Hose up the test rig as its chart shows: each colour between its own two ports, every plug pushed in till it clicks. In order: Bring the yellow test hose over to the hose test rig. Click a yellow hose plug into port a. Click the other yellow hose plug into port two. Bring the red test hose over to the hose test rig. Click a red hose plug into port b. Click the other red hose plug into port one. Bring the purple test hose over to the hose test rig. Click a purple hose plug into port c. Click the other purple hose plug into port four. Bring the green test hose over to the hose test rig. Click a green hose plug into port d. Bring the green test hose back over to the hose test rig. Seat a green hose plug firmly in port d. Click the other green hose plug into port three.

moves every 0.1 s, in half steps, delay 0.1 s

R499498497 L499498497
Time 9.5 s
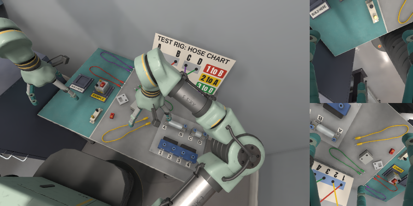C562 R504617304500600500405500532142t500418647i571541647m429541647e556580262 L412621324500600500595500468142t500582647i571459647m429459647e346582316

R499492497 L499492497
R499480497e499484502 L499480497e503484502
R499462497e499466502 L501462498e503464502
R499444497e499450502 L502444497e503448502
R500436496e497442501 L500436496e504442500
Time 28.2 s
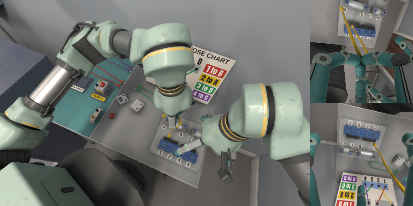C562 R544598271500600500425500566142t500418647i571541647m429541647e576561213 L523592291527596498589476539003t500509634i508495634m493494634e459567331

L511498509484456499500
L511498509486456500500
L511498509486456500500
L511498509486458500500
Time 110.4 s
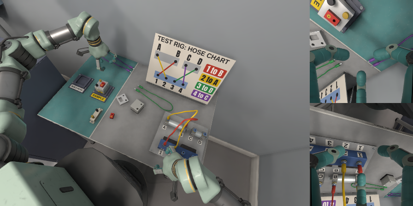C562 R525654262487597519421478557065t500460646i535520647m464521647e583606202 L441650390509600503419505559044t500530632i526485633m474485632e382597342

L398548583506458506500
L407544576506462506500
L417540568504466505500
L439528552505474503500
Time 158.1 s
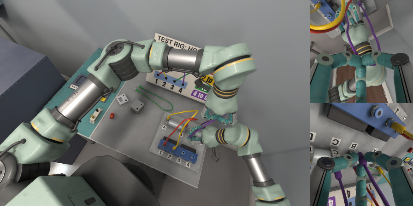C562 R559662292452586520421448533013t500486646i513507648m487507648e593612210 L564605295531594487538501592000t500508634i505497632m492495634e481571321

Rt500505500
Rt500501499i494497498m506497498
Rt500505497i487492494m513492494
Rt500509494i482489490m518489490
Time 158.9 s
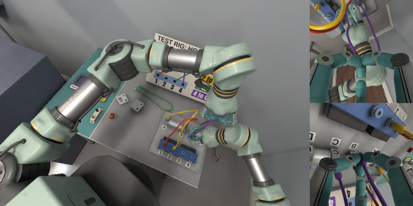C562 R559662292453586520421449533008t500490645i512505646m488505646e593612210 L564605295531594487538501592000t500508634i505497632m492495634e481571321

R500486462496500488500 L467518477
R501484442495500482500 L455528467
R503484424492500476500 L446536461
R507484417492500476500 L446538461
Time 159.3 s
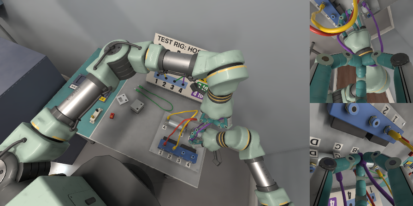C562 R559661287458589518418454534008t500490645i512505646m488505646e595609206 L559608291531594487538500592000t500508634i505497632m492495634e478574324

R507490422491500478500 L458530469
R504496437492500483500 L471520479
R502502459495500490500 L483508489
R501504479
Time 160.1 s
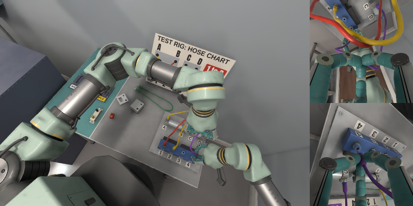C562 R562660270472595512412470536008t500490645i512505646m488505646e598604195 L551614285531594487538500592000t500508634i505497632m492495634e475579327

hold
hold
R497498498497500498500
R497500498494500498500
R494502498491500499500
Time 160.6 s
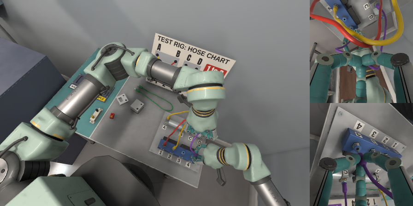C562 R562660270472595512412470536008t500490645i511505646m488505646e598604195 L551614285531594487538500592000t500508634i505497632m492495634e475579327

R496506500493500500500
R497510498
R498510499498500499500
R498510499
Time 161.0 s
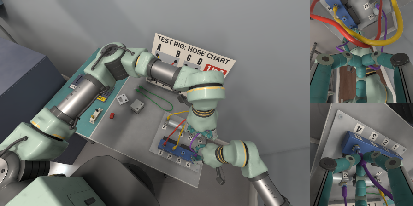C562 R562662270473596508412472538008t500490645i511505646m488505646e598604198 L551614285531594487538500592000t500508634i505497632m492495634e475579327

R497508498
hold
hold
hold
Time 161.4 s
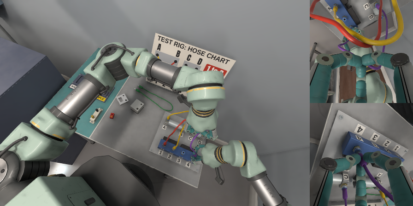C562 R562663270473596508412472538008t500490645i511506646m489505646e598605198 L551614285531594487538500592000t500508634i505497632m492495634e475579327

R498506496 Lt500493495i494504494m511507491
R498510496 Lt500507504i507496504m497499502
R495516497 Lt500522509i524486510m479489508
R495518497 Lt500528509i529484511m473484509
R495524497 L496494500t500526506i525486508m475486507
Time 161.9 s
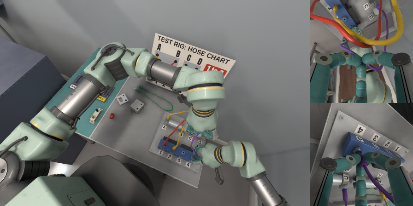C562 R562664270473596508412472537008t500490645i511506646m489506646e598605198 L551614285531594487538500592011t500515637i511493636m488493637e475579327

R496528495 L491486504t500516502
R496530495i483491490m517491490 L476462511m495497500
R495526497 L462438519t500503500i502499500
L448414526
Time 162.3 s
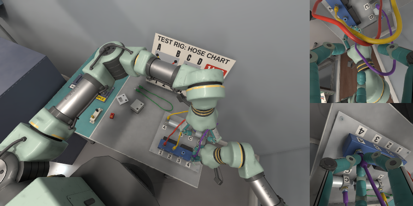C562 R562666270473596508412472537007t500491644i511506646m488506646e597607197 L550612286531594487538501592065t500541644i535480644m465480643e474577328

L444406529
L452420527
L466442521
L481470512
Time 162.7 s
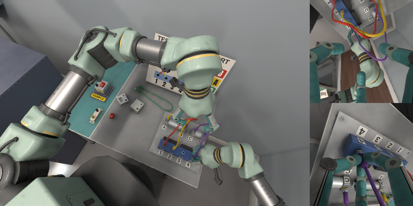C562 R562666270473596509412472538007t500492644i511505646m488506646e597607197 L541597290531594487538500593066t500542644i535480644m465479643e466568330

L491486506500500500500
L497496501
hold
R492518497
hold
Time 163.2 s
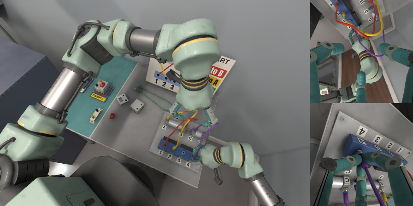C562 R562667270473596509412472538007t500492644i512505646m489506646e597607197 L539593292531594487538500592066t500542644i535480644m465479643e463565330

hold
L499498502
L501500503
hold
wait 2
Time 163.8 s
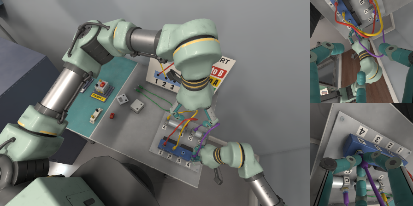C562 R562667270473596509412472538007t500492644i512505646m489506646e597607197 L539593292531594487538500592066t500542644i535480644m465479643e464565330

R492510497 L497496508503506499500t500497497i497502495m504502495
R492504497 L498496515504512500500t500492493i491505489m509505489
R492496497 L500494531509524501500t500489490i493504492m507504493
R494492498t500506497i487494493m513493493 L502494542513536501500t500492497i497501500m503502500
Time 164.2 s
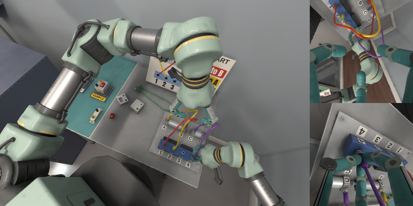C562 R562666270473596508412472538007t500492644i512505646m488506646e597607197 L539593294530594487542499591053t500536639i529483637m471483636e463565330

R494492498t500502499i495498498m505498498 L502490553519548503500t500503501i499500497m501501498
R495492497t500500499i500501500m500501500 L500490559521556504500t500503500i498501497m502501497
R503486495t500499500i502502500m499502500 L499490566521560504500t500501496i499501496m501501496
R514478492t500498499i503502499m498502499 L501494567520562506500t500496495i502499500m498499500
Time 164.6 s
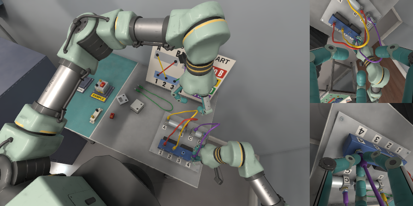C562 R562666270473596508412472538010t500490644i513505647m486506647e597606198 L540592304525596489567491573048t500535637i526484633m474485633e462560329

R530466490t500496500i504503500m498502499 L501500569520562506500t500495496i496503498m504502498
R543458487t500496501 L503512566517562506500t500498499i499501500m501500500
R550454484t500487502i509506500m491506500 L503536563515560507500t500500501i496503498m504502498
R550454484t500479502i515510500m485509500 L503562559515556507500t500501500i501499500m499499500
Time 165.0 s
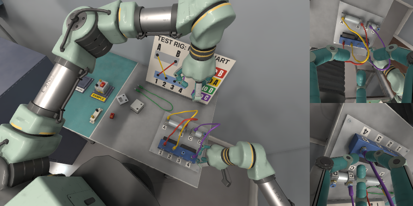C562 R568660268473596508412472538018t500486645i516508646m484509646e598603195 L540593316517598492590488541043t500530633i525486632m475485632e462555327

R540460485t500476501i518511500m482511500 L503592556513552506500t500500499
R528468489 L500614552511550505500t500499499
R515480495i508505500 L497630550510548506500
Rt500497500 L495636549510548506500
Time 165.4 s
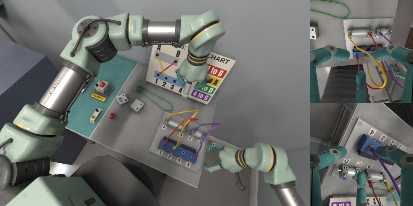C562 R575654265473596508412472538061t500461646i533519647m467519646e600598191 L541611326511599494599490509044t500530632i526485632m474485632e464561328

Ri501501500 L498636548508548505500
L501634550508548505500
L504632550507546507500
L504630550507546507500
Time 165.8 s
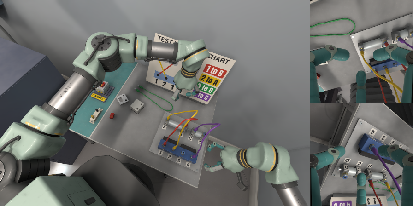C562 R576653266473596508412472538065t500460646i535520647m465520646e600597191 L541636336505600497598494479044t500530632i526485632m474485632e467574331

L503622547506544506500
L499608542504538505500
L497580531502528504500
L496552521503518502500
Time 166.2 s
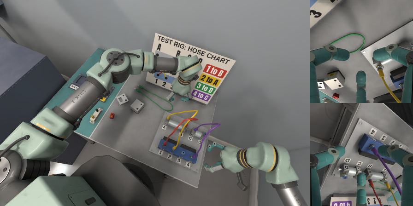C562 R576653266473596508412472538065t500460646i535520647m465520646e600597191 L542657344500600499589499454044t500530632i526485632m474485632e473587329

L496524510
L498506503503504499500
hold
hold
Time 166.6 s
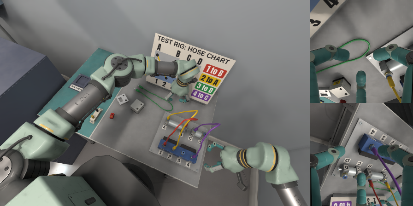C562 R576653265473596508412472538065t500460646i535520647m465520646e600597191 L542662346499600500586501449044t500530632i526485632m474485632e475591328

hold
hold
hold
L495496497
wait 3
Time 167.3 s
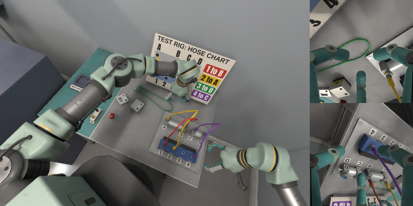C562 R576653265473596508412472538065t500460646i535520647m465520646e600597191 L542662346500600500586501449044t500530632i526485632m474485632e475591328

L495510497500498500500t500494500i496502500m504503500
L495528497500496500500
L495556497498494499500i496503500
L496576495498492499500t500497500i496503500m504502500e515562488
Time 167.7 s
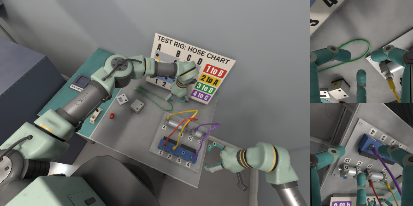C562 R576653265473596508412472538065t500460646i535520647m465520646e600597191 L542665346499600500587501450036t500525632i523486632m477487632e475592328

L498588496500490500500t500497500i496503500m504502500e519572481
L500588496500492500500
L498572499t500500499i498501499m502501499
L496552500501498498500t500499500i499500500m501501500
